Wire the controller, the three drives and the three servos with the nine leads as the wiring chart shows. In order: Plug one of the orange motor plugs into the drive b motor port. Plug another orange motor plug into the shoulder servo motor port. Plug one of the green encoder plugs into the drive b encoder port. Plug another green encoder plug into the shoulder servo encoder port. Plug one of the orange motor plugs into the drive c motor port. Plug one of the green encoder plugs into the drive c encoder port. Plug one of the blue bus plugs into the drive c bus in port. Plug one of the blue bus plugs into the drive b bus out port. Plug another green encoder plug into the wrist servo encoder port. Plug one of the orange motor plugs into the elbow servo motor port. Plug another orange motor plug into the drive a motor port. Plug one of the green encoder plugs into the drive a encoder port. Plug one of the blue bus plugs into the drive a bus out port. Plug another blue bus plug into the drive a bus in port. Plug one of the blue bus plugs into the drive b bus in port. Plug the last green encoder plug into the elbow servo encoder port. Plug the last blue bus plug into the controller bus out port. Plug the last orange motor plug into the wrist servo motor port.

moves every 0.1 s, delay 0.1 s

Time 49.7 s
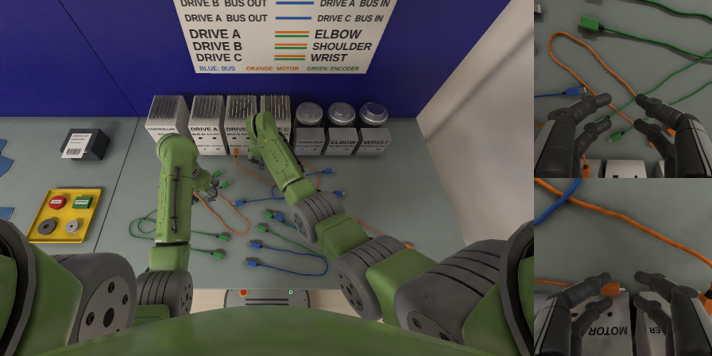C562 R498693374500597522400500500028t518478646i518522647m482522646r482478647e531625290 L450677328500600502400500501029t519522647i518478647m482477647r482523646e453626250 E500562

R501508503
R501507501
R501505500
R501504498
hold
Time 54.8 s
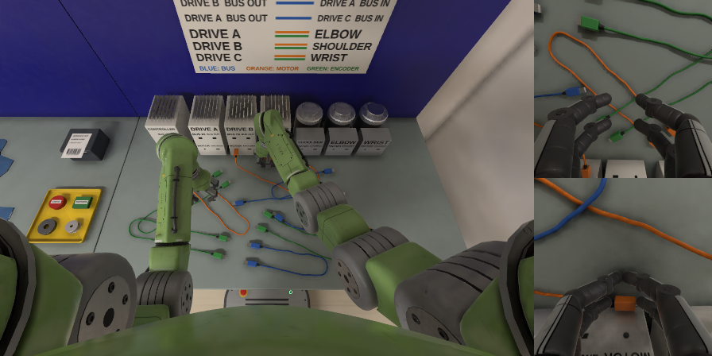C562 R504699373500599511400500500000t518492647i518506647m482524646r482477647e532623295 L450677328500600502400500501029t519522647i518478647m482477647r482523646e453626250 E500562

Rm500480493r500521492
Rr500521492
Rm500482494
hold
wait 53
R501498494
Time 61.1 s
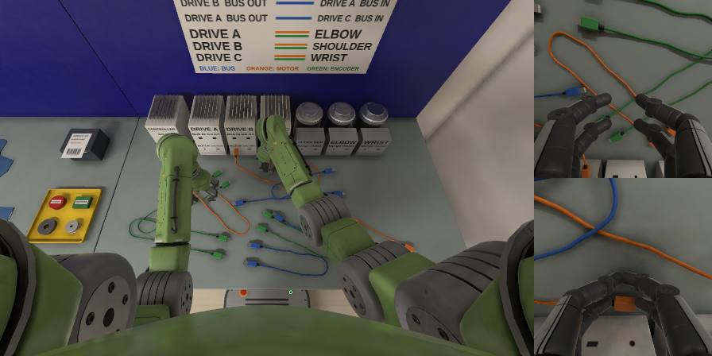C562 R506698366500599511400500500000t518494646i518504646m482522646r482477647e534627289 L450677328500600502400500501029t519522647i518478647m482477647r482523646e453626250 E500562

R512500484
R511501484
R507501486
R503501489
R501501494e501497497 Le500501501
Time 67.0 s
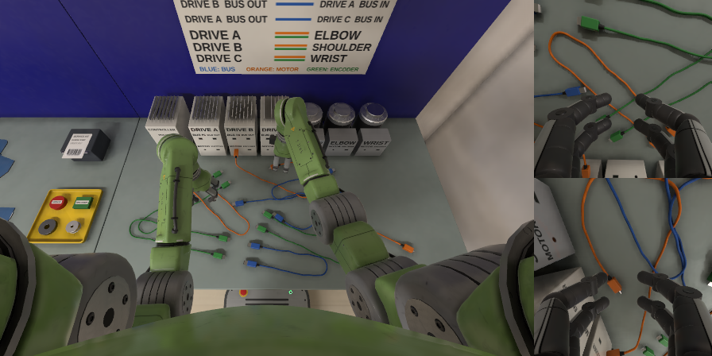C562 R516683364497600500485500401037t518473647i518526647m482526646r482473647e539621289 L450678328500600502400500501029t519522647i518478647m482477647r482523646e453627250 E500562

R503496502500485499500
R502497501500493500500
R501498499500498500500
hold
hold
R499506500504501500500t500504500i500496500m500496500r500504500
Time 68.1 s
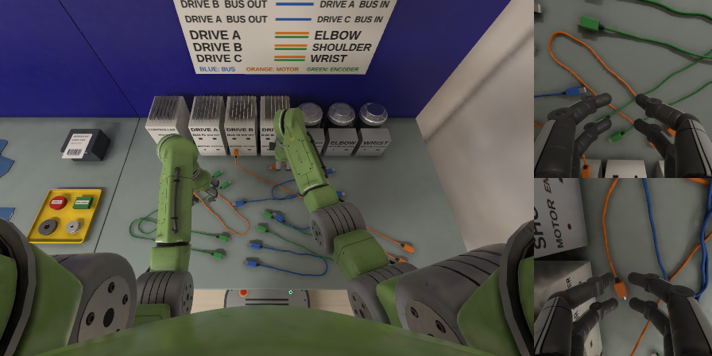C562 R516690367498599515499515401012t518484644i518512643m482513643r482487643e540626283 L450678328500600502400500501029t519522647i518478647m482477647r482523646e453627250 E500562

R500516506r500493502
R501515503
R500510501501500501500
R500506499500499501500t500499500
R501503496495499500500
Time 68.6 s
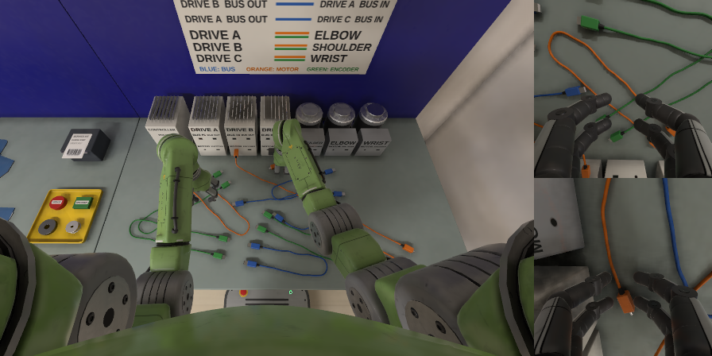C562 R516699369498598518498518402027t518478647i518521646m482522647r482479646e540628284 L450678328500600502400500501029t519522647i518478647m482477647r482523646e453627250 E500562

R501502494490498500500
R501502493488496500500
R501501493490494500500
R501500493494493500500i500502501
R500500493497493500500
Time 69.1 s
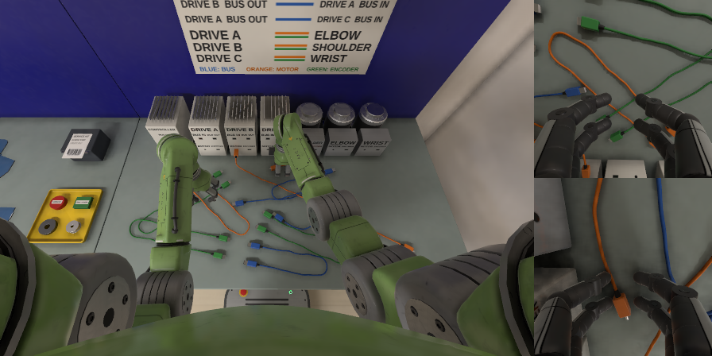C562 R516700367498600505503505400027t518478647i518521646m482522647r482478646e539624292 L450678328500600502400500501029t519522647i518478647m482477647r482523646e453627251 E500562

R500500494498496500500i500501500
hold
hold
hold
R500501499500493500500t500503500i500497500m500497500r500502500
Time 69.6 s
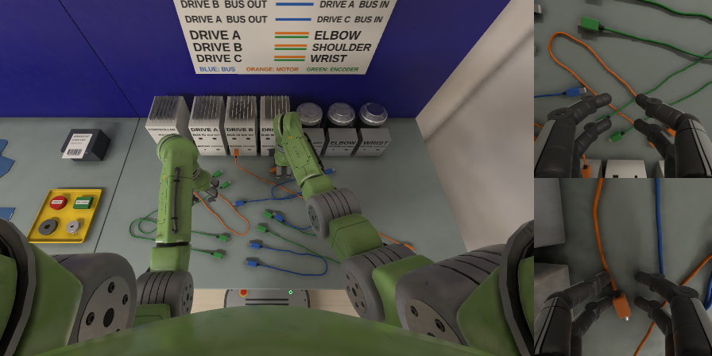C562 R516700365498600500510500401029t518478647i518522647m482522647r482478646e538623292 L450678328500600502400500501029t519522647i518478647m482477647r482523646e453627250 E500562

R499501498500487500500t500505500i500495500m500495500r500504500
R499500497500487500500t500505500m500494500
R499501498500489500500t500505500i500495500m500494500r500505500
Rt500505500i500495500m500494500r500505500
Rt500504500m500494500
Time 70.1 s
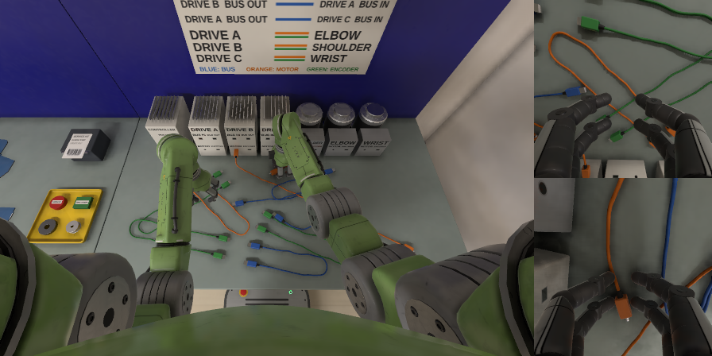C562 R516700365498600499528500404018t519483646i518518646m482517647r482482646e538623292 L450678328500600502400500501029t519522647i518478647m482477647r482523646e453627250 E500562

Rt500504500i500496500m500499499r500502500
Rt500504500i500495500r500499500
Rt500504500i500495500m500500499
Rt500504500
Rt500504500i500495500
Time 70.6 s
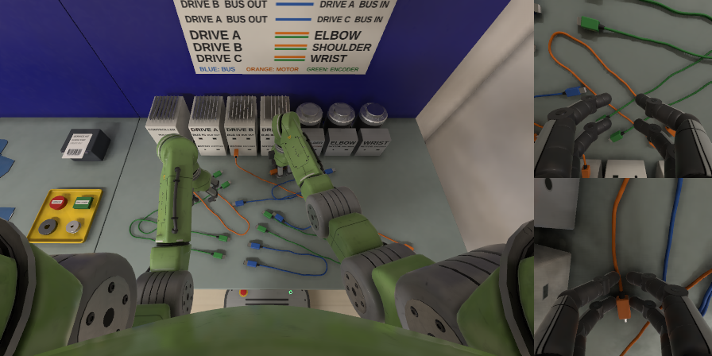C562 R515700365498600499529500404006t519489646i518511646m482515646r482483647e538623292 L450678328500600502400500501029t519522647i518478647m482477647r482523646e453627250 E500562

Rt500504500i500495500
Rt500504500
Rt500504500i500495500
Rt500505500i500495500
Rt500505500i500494500
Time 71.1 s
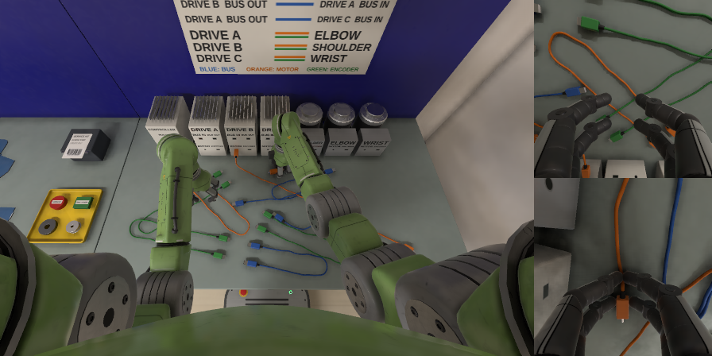C562 R515700365498600499529500404000t519493647i518507647m482515646r482483647e538623293 L450678328500600502400500501029t519522647i518478647m482477647r482523646e453627250 E500562

Rt500506499i500494499
Rt500513493i500481490m500482493r500519493
Rt500525484i500465476m500466481r500536481
R501502499t500533475i500455462m500456469r500545469
Rt500533476
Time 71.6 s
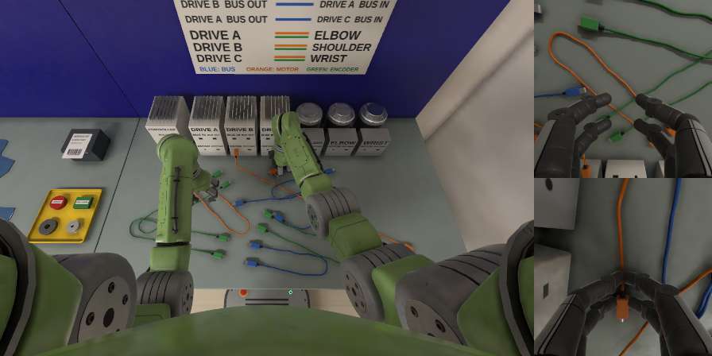C562 R515700365498600499529500404000t519496647i518505647m482513646r482485646e538623293 L450678328500600502400500501029t519522647i518478647m482477647r482523646e453627251 E500562

Rm500458470r500543470
Ri500455463
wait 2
R501499499
R501493498
R502485496500501501500
R505479494500507500500
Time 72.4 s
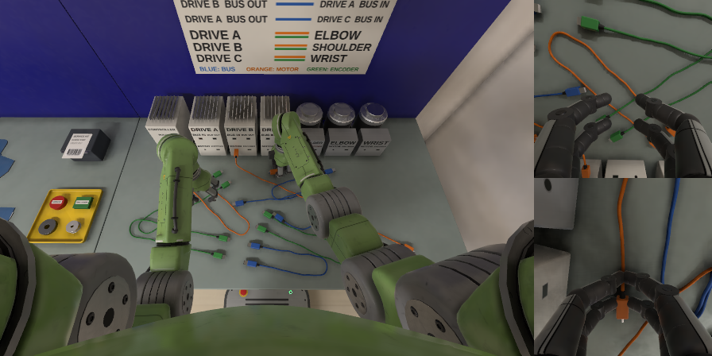C562 R516700365498600499529500404000t519497647i518506647m482512645r482486646e538623292 L450678328500600502400500501029t519522647i518478647m482477647r482523646e453627250 E500562

R509480491500514499500
R511485491500521499500
R511491492500527499500
R510495494500529498500
R510497495499529498500
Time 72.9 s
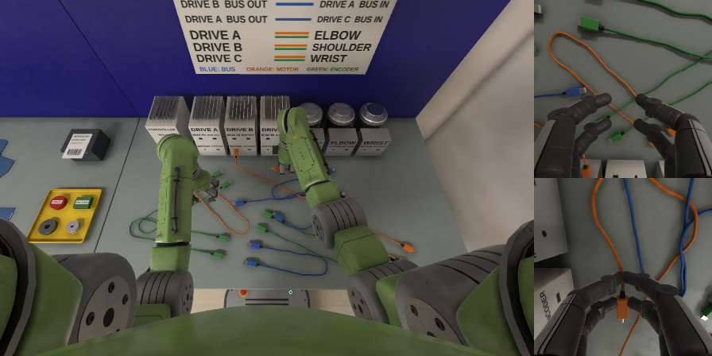C562 R520691361499600500498500400000t519497647i518506647m482512645r482486646e541624286 L450678328500600502400500501029t519522647i518478647m482477647r482523646e453627251 E500562

R509498495499529499500
R509498495499529499500
R510498495499529498500
R510497496499529498500
R510498497499529499500
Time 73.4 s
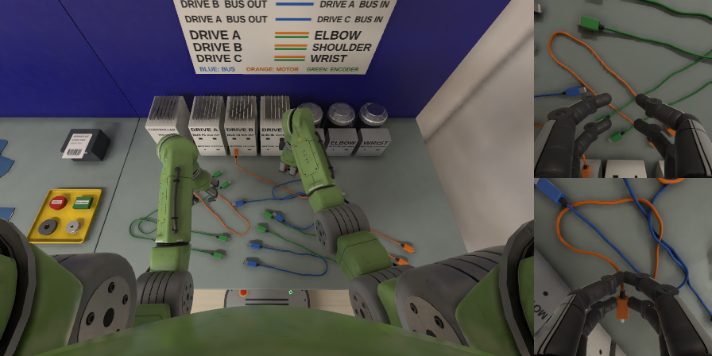C562 R525690358501600499446500416000t519497647i518506647m482512645r482486646e542626284 L450678328500600502400500501029t519522647i518478647m482477647r482523646e453627250 E500562

R510498499499530499500
R511499501499529499500
R510499504499529499500
R510500506498529499500
R510500508498528500500
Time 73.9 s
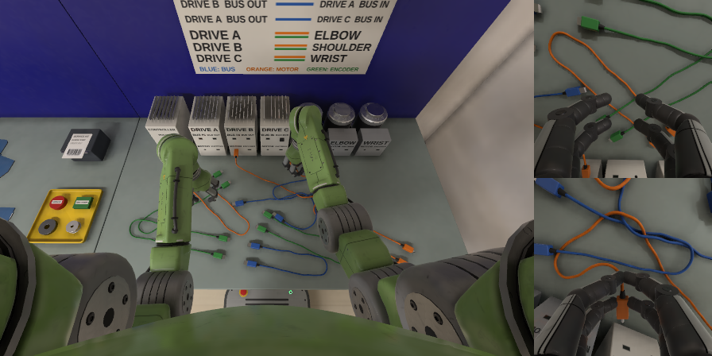C562 R530689359502600496410500457000t519497647i518506647m482512645r482486646e544626285 L450678328500600502400500501029t519522647i518478647m482477647r482523646e453627250 E500562

R510501511499526500500
R510501513499522500500
R509500512500513500500
R507500509
R504499505
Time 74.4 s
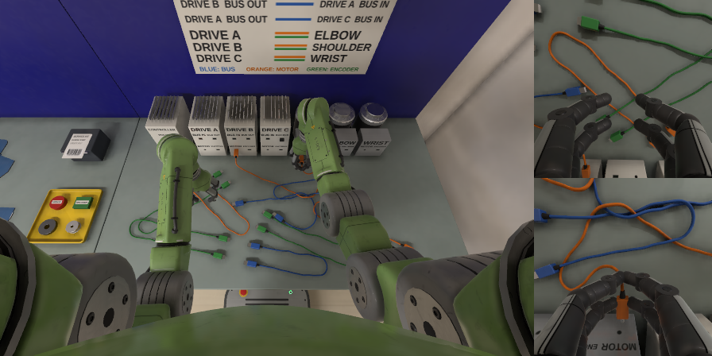C562 R536690365500600493400500498000t519497646i518506647m482512645r482486646e546624293 L450678328500600502400500501029t519522647i518478647m482477647r482523646e453627250 E500562

hold
R500499499
hold
hold
hold
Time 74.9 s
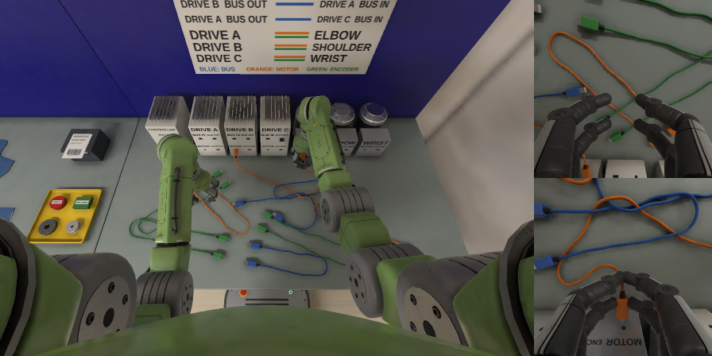C562 R536690367500600493400500499000t519497646i518506647m482512645r482486646e546624294 L450678328500600502400500501029t519522647i518478647m482477647r482523646e453627250 E500562

hold
R499500503500501500500
R499500506
R500501507500501500500t499531477
R500502505
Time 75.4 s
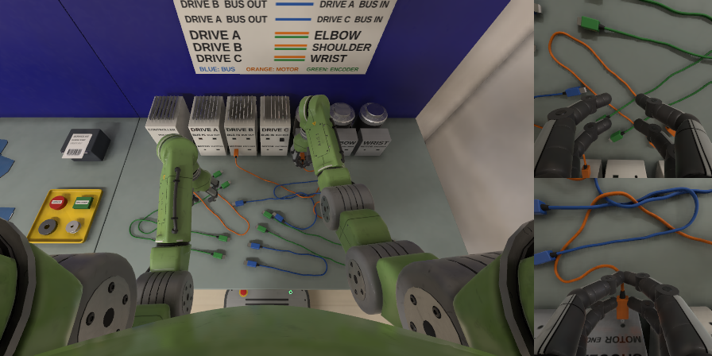C562 R536690368500600493400500499000t519497646i518506647m482512645r482486646e546623296 L450678328500600502400500501029t519522647i518478647m482477647r482523646e453627250 E500562

R500502504
R500501503
R500499503
R501497503
R501497504
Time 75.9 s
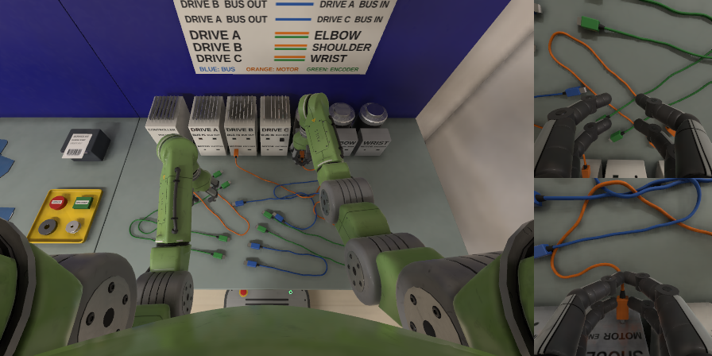C562 R536691371500600493400500500000t518497646i518506647m482512645r482486646e545621299 L450678328500600502400500501029t519522647i518478647m482477647r482523646e453627250 E500562

R501497505
R501498506
R501498507
R501498507
R501497508
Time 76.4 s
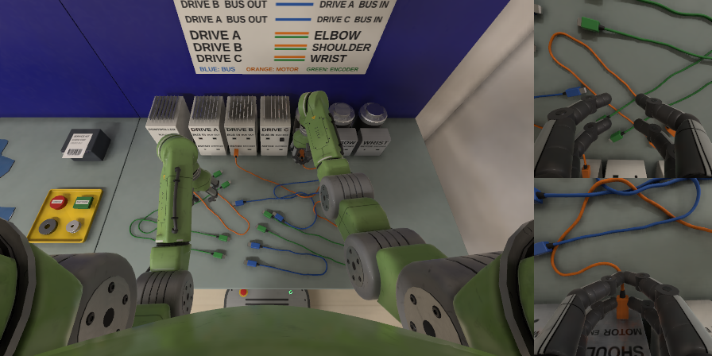C562 R536691373500600492400500500000t518497646i518506647m482512645r482486646e545620302 L450678328500600502400500501029t519522647i518478647m482477647r482523646e453627251 E500562

R501498508
R500498508
hold
R501498507
R501498504
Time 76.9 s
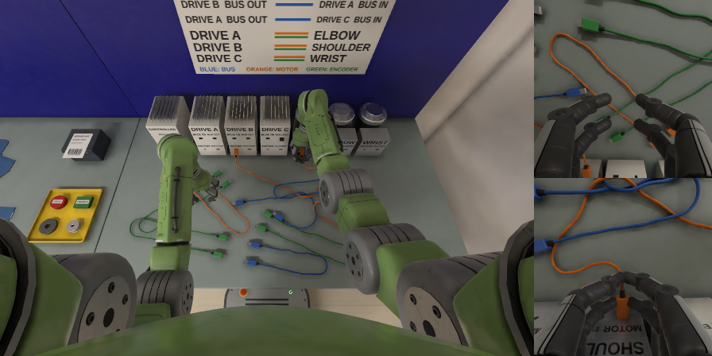C562 R536691374500600492400500500000t518497646i518506647m482512645r482486646e545619304 L450678329500600502400500501029t519522647i518478647m482477647r482523646e453627252 E500562

R500498500
R500498500
hold
R500498500
hold
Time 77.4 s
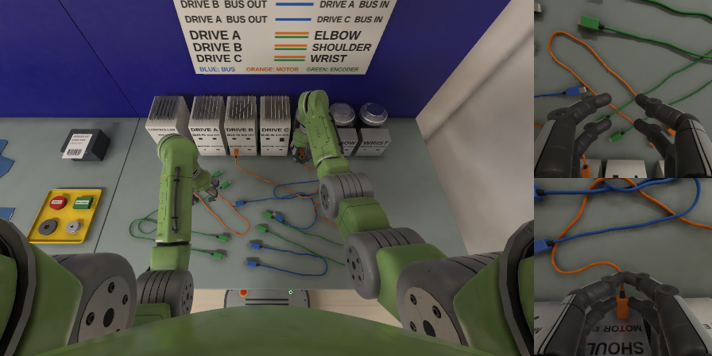C562 R536691373500600492400500500000t518497646i518506647m482512645r482486646e545620301 L450678328500600502400500501029t519522647i518478647m482477647r482523646e453627251 E500562

R500499499500500500500
hold
hold
hold
hold
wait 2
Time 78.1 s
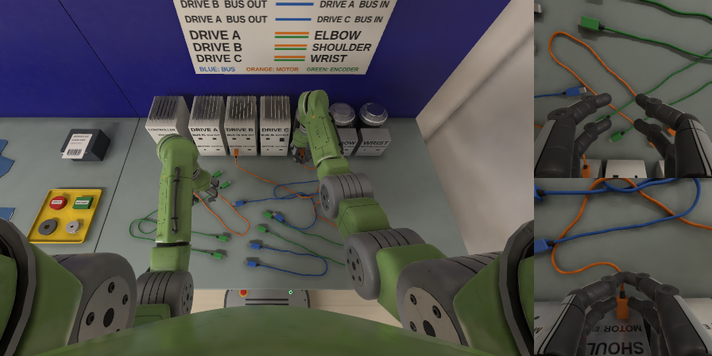C562 R536690373500600493400500500000t518497646i518506647m482512645r482486646e545620301 L450678328500600502400500501029t519522647i518478647m482477647r482523646e453627250 E500562

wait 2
Rt500526482i500460470m500463476r500539476
Rt500508493i500482487m500481490r500521490
Rt500488499i500508498m500503500r500499499
Rt500482500i500517499m500510501r500492500
Rt500484501i500517501m500511501r500491500
Rm500510501r500492501
Rm500504501r500497501
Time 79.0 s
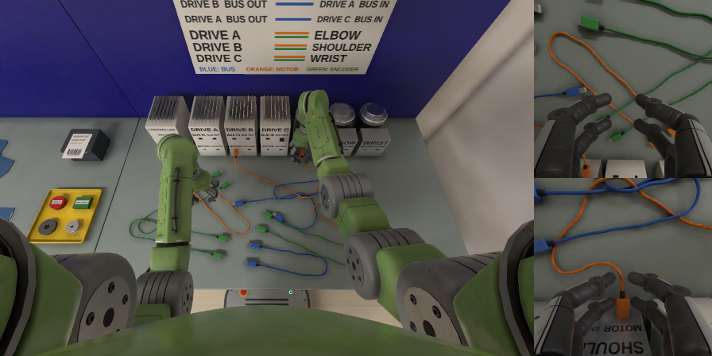C562 R536690373500600493400500500020t518481646i518517646m482519646r482480646e545620301 L450678328500600502400500501029t519522647i518478647m482477647r482523646e453627250 E500562

hold
R500494496m500499500r500501500
R501485492
R502478480501500500500
R502475463
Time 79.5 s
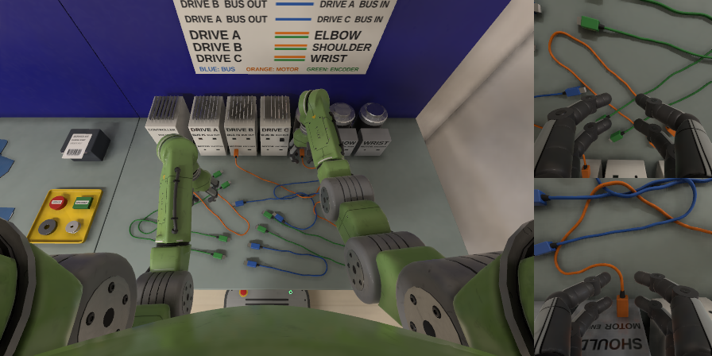C562 R536688371500600493400500500028t518478646i518522646m482523647r482477647e545620299 L450678328500600502400500501029t519522647i518478647m482477647r482523646e453627250 E500562

R507480451501500500500
R515487446502500500500
R522494446502500499500
R525497447502500499500
R526498448502500500500
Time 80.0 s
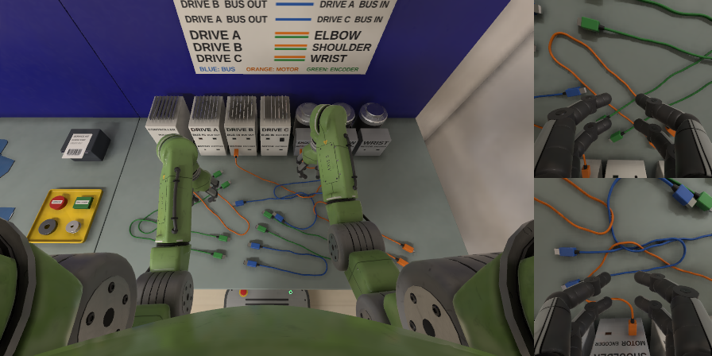C562 R542679347500600498400500500028t518478646i518522646m482523647r482477647e549629273 L450678328500600502400500501029t519522647i518478647m482477647r482523646e453627251 E500562

R527499449502500500500
R522499458
R515499471500500499500
R508500485
R503501494
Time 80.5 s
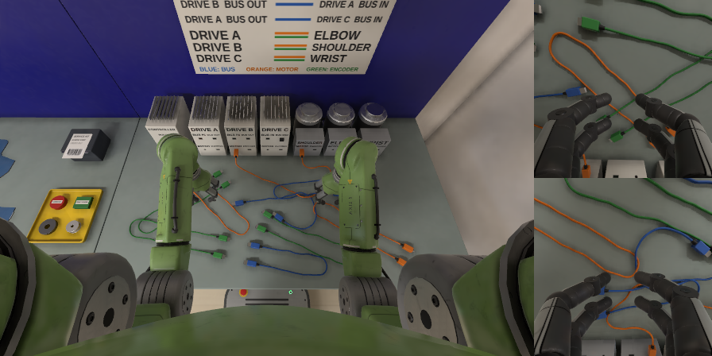C562 R553678326499600502400499500028t518478646i518522646m482523647r482477647e552632248 L450678328500600502400500501029t519522647i518478647m482477647r482523646e453627251 E500562

hold
R500500500500500500500
hold
hold
B500505500
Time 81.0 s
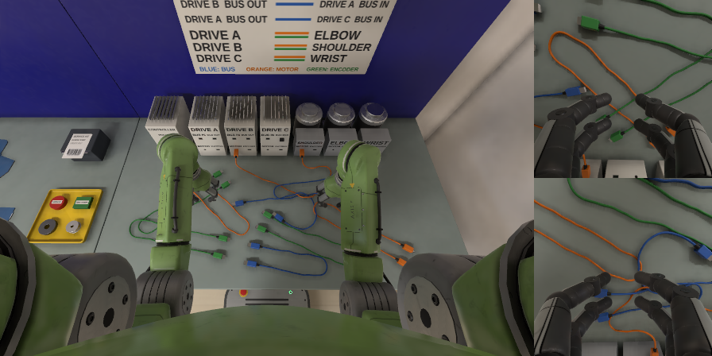C562 R555678323500600502400500500028t518478646i518522646m482523647r482477647e552632246 L450678328500600502400500501029t519522647i518478647m482477647r482523646e453627251 E500562

B500517500
B501531500
B501538500
R492498499 B500537500
B500527500
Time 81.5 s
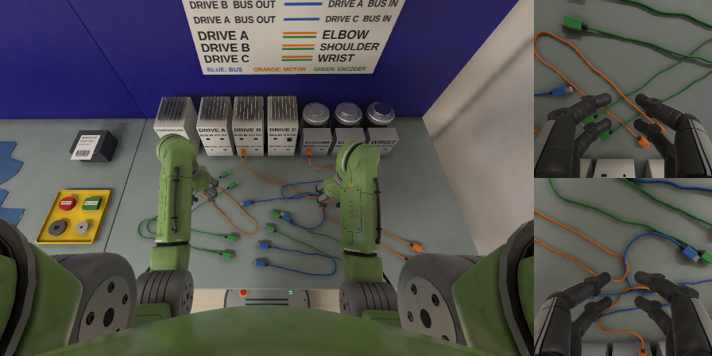C562 R553678324499600502400499500028t518478646i518522646m482523647r482477647e549632247 L448678328500600502400500501029t519522647i518478647m482477647r482523646e450627251 E500562

hold
hold
hold
hold
hold
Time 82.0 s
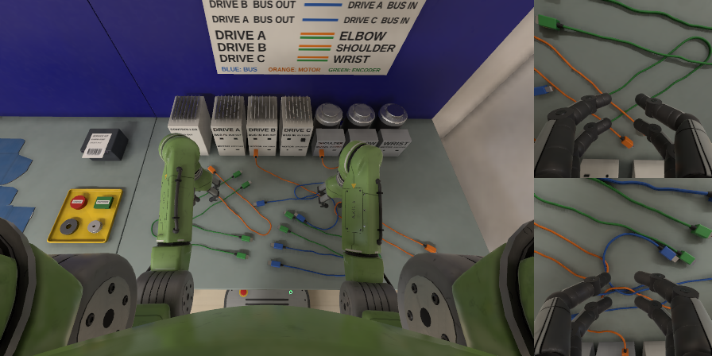C562 R557678323500600502400500500028t518478646i518522646m482523647r482477647e554632247 L452678328501600502400500501029t519522647i518478647m482477647r482523646e455627251 E500562

hold
hold
hold
hold
hold
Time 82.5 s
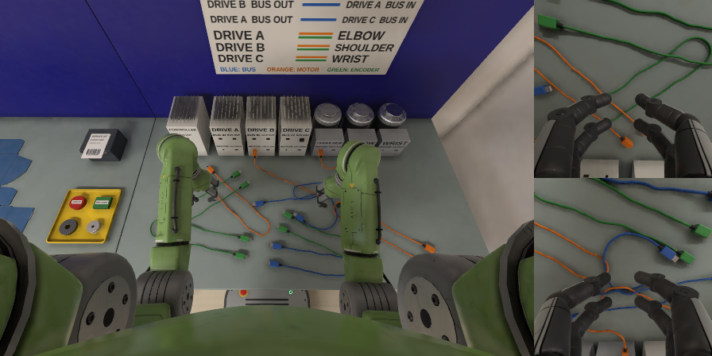C562 R555678323500600502400500500028t518478646i518522646m482523647r482477647e553632247 L450678328501600502400501501029t519522647i518478647m482477647r482523646e454627251 E500562

L510499508500506500500
L515501519500512500500
L517502525500519500500
L518502527500524500500
L519501527501526500500
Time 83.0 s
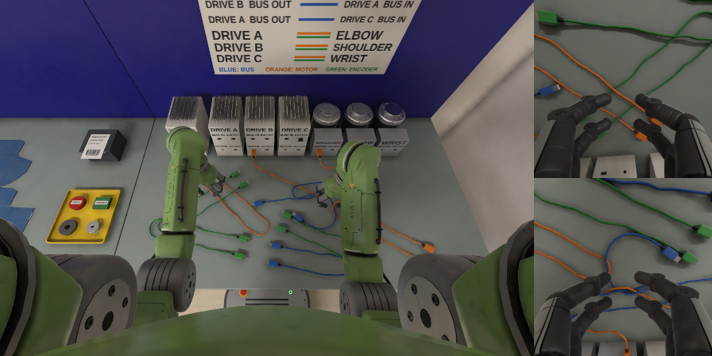C562 R555678323500600502400500500028t518478646i518522646m482523647r482477647e551632247 L454679335500600501402500518029t519522647i518478647m482477647r482523646e453628258 E500562

L519500526501527500500
L520500525501527500500
L520500525501527500500
L520502526501526499500
L520502528501525499500
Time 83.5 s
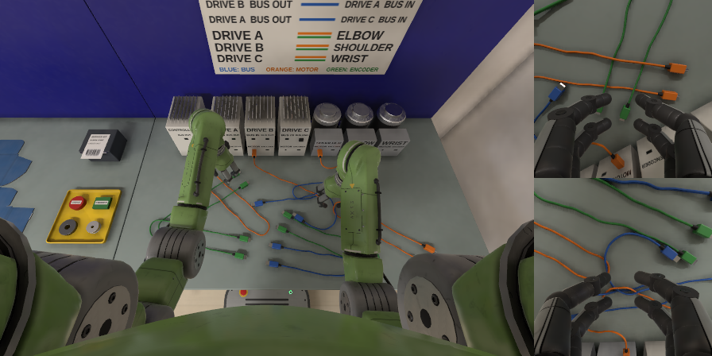C562 R555678323500600502400500500028t518478646i518522646m482523647r482477647e552632246 L464680349501600501420500559029t519522647i518478647m482477647r482523646e456627273 E500562

L516502523501518500500
L511502515501510500500
L506501506
hold
hold
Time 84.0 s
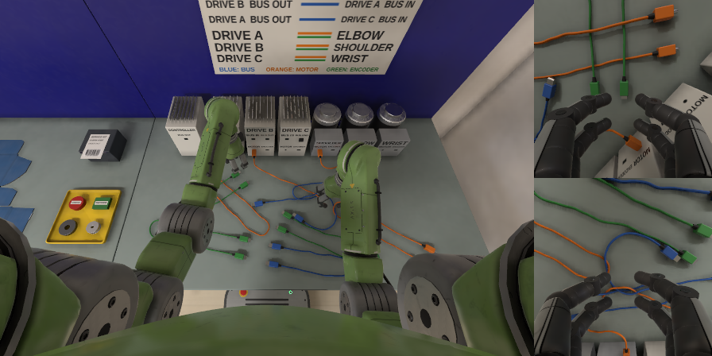C562 R555678323500600502400500500028t518478646i518522646m482523647r482477647e552632246 L473681360501600501444500583029t519522647i518478647m482477647r482523646e459625284 E500562

hold
hold
hold
L499500500
hold
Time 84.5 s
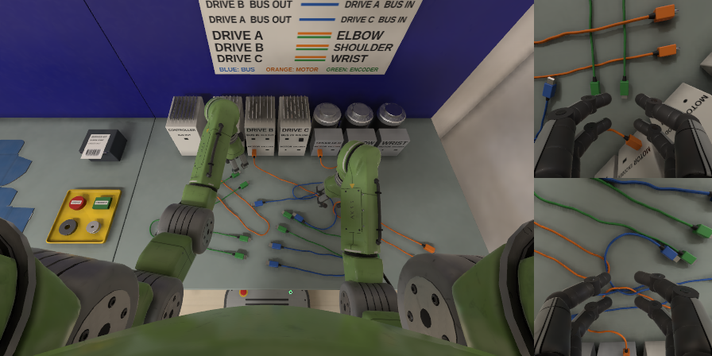C562 R555678323500600502400500500028t518478646i518522646m482523647r482477647e552632246 L473681361502600501443500582029t519522647i518478647m482477647r482523646e459625284 E500562

L499499499
hold
hold
hold
L495506496
L491514493
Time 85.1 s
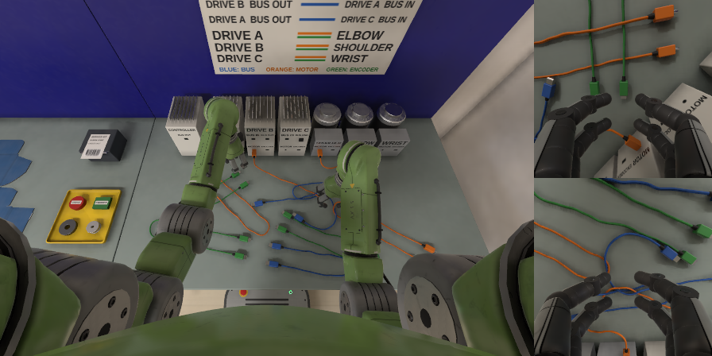C562 R555678323500600502400500500028t518478646i518522646m482523647r482477647e552632246 L473681361502600501443500582029t519522647i518478647m482477647r482523646e459625284 E500562

L487521490500499500500
L486524490501498500500
L489524492
L494522494500499500500
L498519497
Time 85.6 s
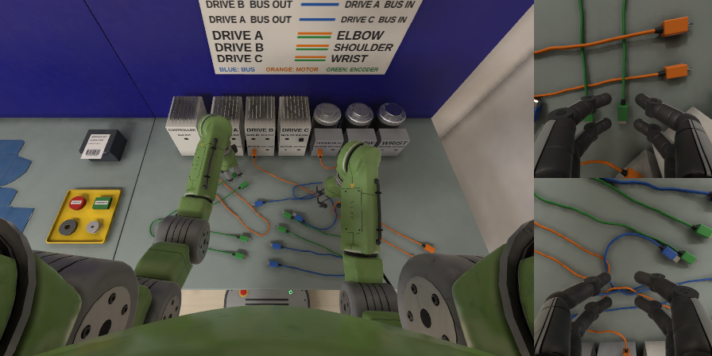C562 R555678323500600502400500500028t518478646i518522646m482523647r482477647e552632246 L467694357502600502442500581029t519522647i518478647m482477647r482523646e457630279 E500562

L500515499
L500510499
L500506499
hold
hold
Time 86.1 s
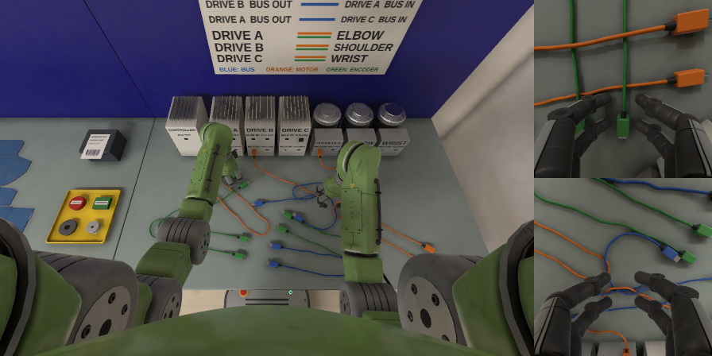C562 R555678323500600502400500500028t518478646i518522646m482523647r482477647e552632246 L466700356502600501442500581029t519522647i518478647m482477647r482523646e457631279 E500562

hold
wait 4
L500499499t500495500i500505500m500505500r500495500
hold
Lt500495500i500505500m500505500
Lt500495500i500505500m500505500r500495500
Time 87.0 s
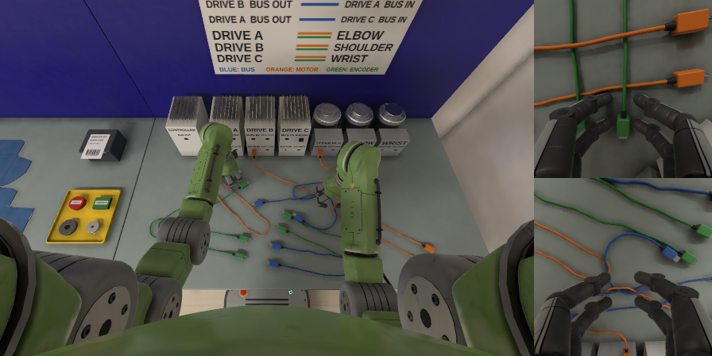C562 R555678323500600502400500500028t518478646i518522646m482523647r482477647e552632246 L466700356502600501442500581022t519519647i518481647m482480647r482520647e457631279 E500562

Lt500495500i500505500m500505500r500495500
Lt500495500i500505500m500505500r500495500
Lt500495500i500505500m500505500r500495500
Lt500495500i500505500m500500499r500500499
Lt500495500i500505500m500500499r500500499
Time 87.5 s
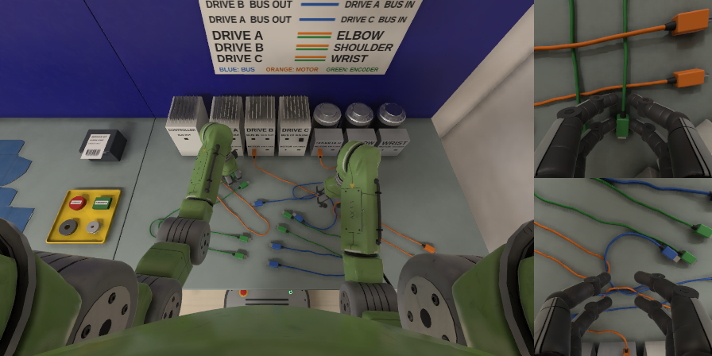C562 R555678323500600502400500500028t518478646i518522646m482523647r482477647e552632246 L466700356502600501442500581010t519513647i518487647m482485647r482515647e457631279 E500562

Lt500495500i500506500
Lt500495500i500506500
Lt500494500i500506499
Lt500493499i500508499
Lt500492496i500512495m500508497r500492497
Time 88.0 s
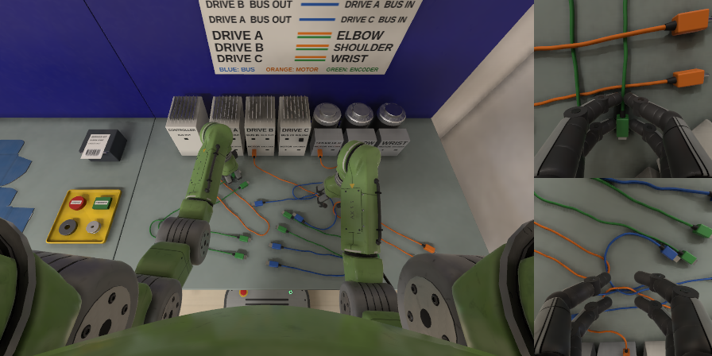C562 R555678323500600502400500500028t518478646i518522646m482523647r482477647e552632246 L466700356502600501442500581001t519508648i518491648m482484647r482516646e457631279 E500562

Lt500479488i500530483m500526488r500474488
Lt500468479i500544467m500540475r500460475
Lt500465475i500547461m500544470r500457470
Lt500467476i500545463m500543470
Lt499468477i500543465r500458471
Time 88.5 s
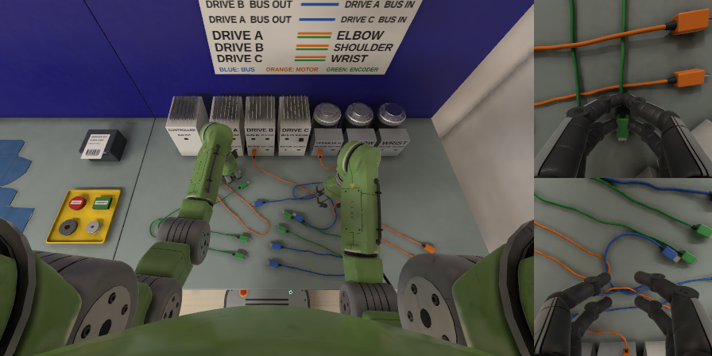C562 R555678323500600502400500500028t518478646i518522646m482523647r482477647e552632246 L466700356502600501442500581000t519505647i518495647m482487646r482513645e457631279 E500562

Lm500542471
Lt499474482i500538472
Lt499507498i500500497
Lt499515499i500492499
Lt499516500i500492499
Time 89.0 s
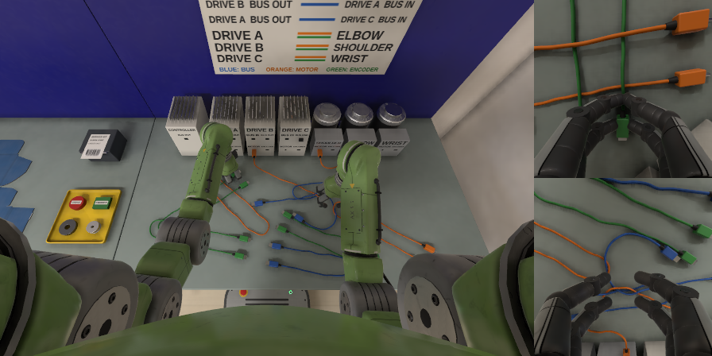C562 R555678323500600502400500500028t518478646i518522646m482523647r482477647e552632246 L466700356502600501442500581000t519506646i518496646m482487645r482513645e457631279 E500562

Lt500515502i500489501
Li500488502
Li500487502
hold
hold
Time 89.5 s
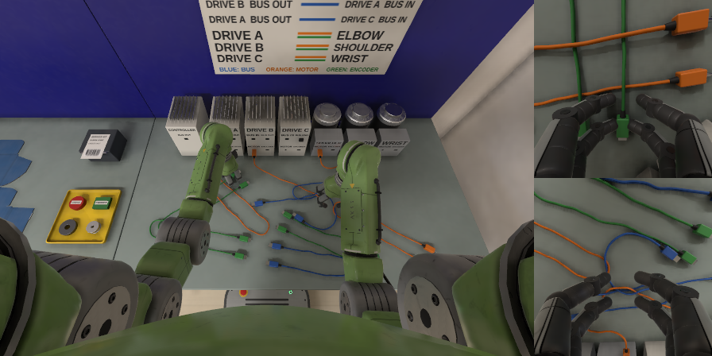C562 R555678323500600502400500500028t518478646i518522646m482523647r482477647e552632246 L466700356502600501442500581024t518524647i518483646m482487645r482513645e457631279 E500562

hold
hold
L500488499
L501476499500499500500
L505462500500492500500
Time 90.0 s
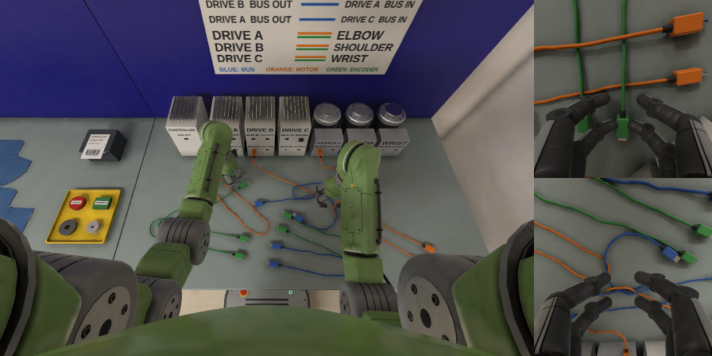C562 R555678323500600502400500500028t518478646i518522646m482523647r482477647e552632246 L466697356502600502441500581032t518524647i518476647m482487645r482513645e457631278 E500562

L510453501500485500500
L516452501500479500500
L521459500499475500500
L530475497498474500500
L537488495498473500500
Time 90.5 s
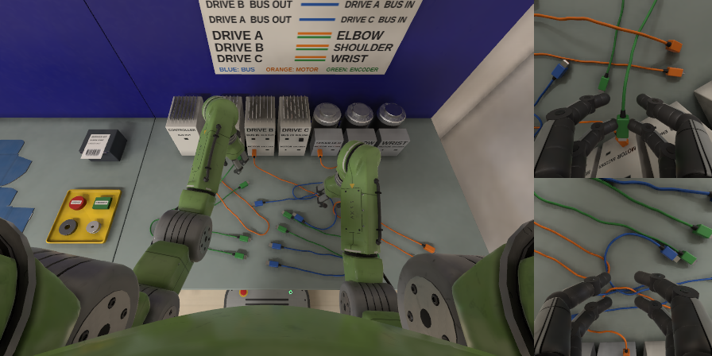C562 R555678323500600502400500500028t518478646i518522646m482523647r482477647e552632246 L474675357501600503417499556032t518524647i518476647m482487645r482513645e459624280 E500562

L541501492499472500500
L542509492500473500500
Re500499501 L543517496499475500500e517501507
L540521504499478499500
L528525518500485499500
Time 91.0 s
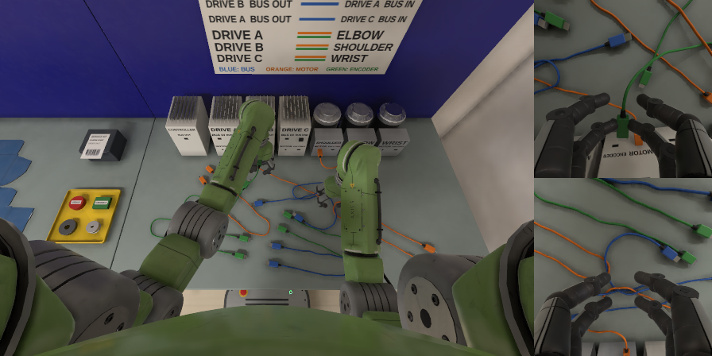C562 R555677323500600502400500500028t518478646i518522646m482523647r482477647e552631246 L497678355499600500401499510032t518524647i518476647m482487645r482513645e467620282 E500562

L514526530501493499500
L504520527
L500511518
L498504507
hold
